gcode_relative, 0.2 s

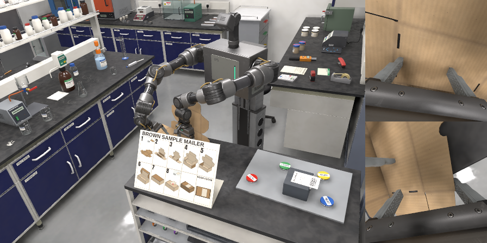R 570 -145 906, -39 24 -89, 92 2 -40, 110. L 482 -10 905, 1 0 -100, 3 -100 0, 99. Base. Camera 1415 1117 1995, -53 -65 -54, -73 68 -9

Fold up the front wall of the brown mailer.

T1 G91 G1 X-0.5 Y0.4 Z4.3 A0.0 B0.0 C0.0 S109.9
T2 G91 G1 X0.0 Y0.0 Z0.0 A0.0 B0.0 C0.0 S99.2
